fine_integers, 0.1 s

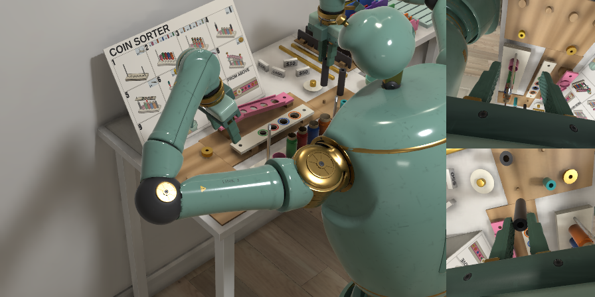R 495 -201 154, 0 0 -100, -100 0 0, 19. L 373 248 218, 0 -34 -94, 100 0 0, 55. Base. Camera -605 1068 1241, 59 -49 -64, -64 -77 0
49483,-20103,15407,-22185,22217,-50,1930,37342,24834,21798,20319,20336,-3649,5524,0,0,0

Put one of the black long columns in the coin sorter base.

48681,-17109,17225,-22221,22227,-54,1664,37339,24844,21797,20315,20333,-3651,5524,2,6,1
